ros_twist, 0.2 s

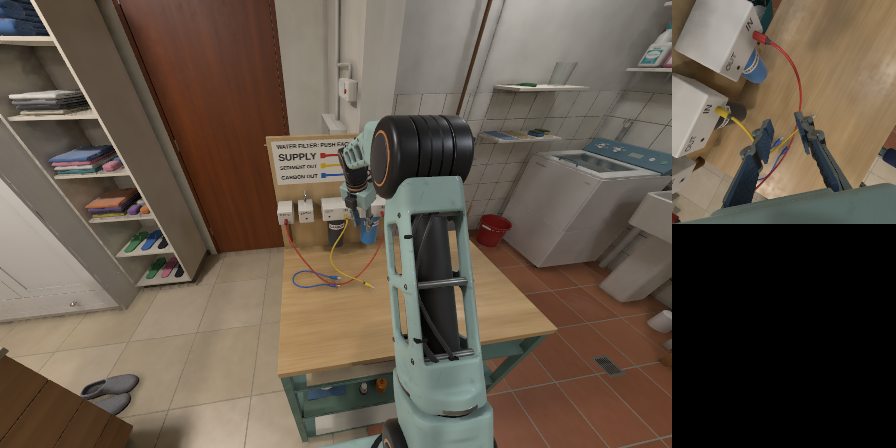R 642 -72 275, 22 -22 -95, -74 -67 -1, 38. Base. Head -9 35. Camera 7 122 743, 81 -12 -58, -15 -99 0

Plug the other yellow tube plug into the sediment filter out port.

twist: {linear: {x: -0.048, y: -0.021, z: -0.038}, angular: {x: 0.05, y: 0.04, z: -0.58}}
gripper: {position: 0.037}
cmd_vel: {linear: {x: 0.000, y: 0.000}, angular: {z: 0.00}}
head: {pan: 0.00, tilt: 0.00}
